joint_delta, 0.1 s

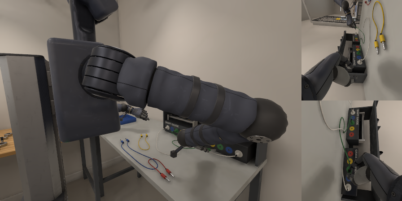R joints 70 37 -114 108 -18 -57 53, 565 -101 71, 72 -28 -64, 49 85 18, 1, tips 16 35 124, 17 58 126, 6 45 63, -10 43 55, -22 42 51. L joints -1 52 5 76 -54 61 43, 527 446 101, 78 -16 -61, -5 95 -31, 12, tips 15 -28 125, 15 -67 125, 6 -44 74, -10 -41 66, -21 -39 60. Torso joints 782. Base. Camera -24 -542 432, 51 85 -15, 86 -52 -2

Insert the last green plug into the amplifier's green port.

R499526499485444584522499t503516494i502483493m500500500r500500500l501499500 L500500500500500500500499t500500500i500500500m500500500r500500500l500500500
